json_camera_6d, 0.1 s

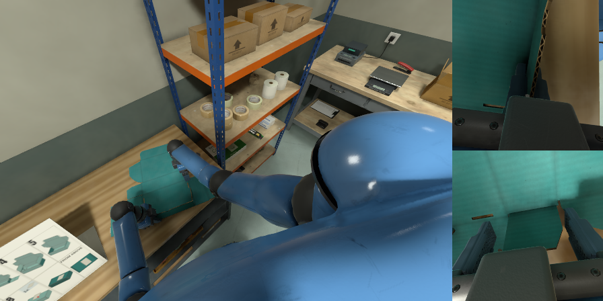R -230 118 943, 0 59 81, -37 -75 55, 94. L -334 335 814, 25 48 84, 37 76 -54, 7. Base. Camera 872, 0 -59 -81
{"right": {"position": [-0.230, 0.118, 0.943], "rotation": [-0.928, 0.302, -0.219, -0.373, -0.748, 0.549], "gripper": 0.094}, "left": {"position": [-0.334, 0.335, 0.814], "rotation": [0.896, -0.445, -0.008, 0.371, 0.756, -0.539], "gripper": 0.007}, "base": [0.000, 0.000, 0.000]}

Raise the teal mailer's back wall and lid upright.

{"right": {"position": [-0.228, 0.124, 0.940], "rotation": [-0.928, 0.301, -0.219, -0.372, -0.749, 0.549], "gripper": 0.094}, "left": {"position": [-0.333, 0.343, 0.825], "rotation": [0.899, -0.439, -0.006, 0.363, 0.752, -0.550], "gripper": 0.000}, "base": [0.000, 0.000, 0.000]}
